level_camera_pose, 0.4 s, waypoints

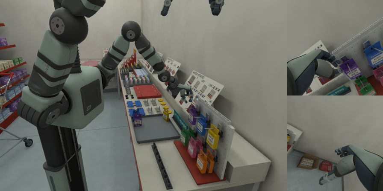R 91 -31 374, 0 100 0, 96 0 -28, 81, tips 13 -10 103, 18 89 104, 3 89 105, -11 90 102. L 254 391 877, 27 94 -20, -93 20 -30, 12, tips 12 -27 104, 20 -52 105, 5 -52 105, -8 -34 55. Base. Camera 1523, 0 38 93, 100 0 0
R523492343500600500596500472081t500500500i500500500m500500500r500500500 L563598469527594480407520470012t500500500i500500500m500500500r500500500 B500500500

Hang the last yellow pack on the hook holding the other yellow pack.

R522492343500600500596500472081 L545600478527594480407521469012i500500499
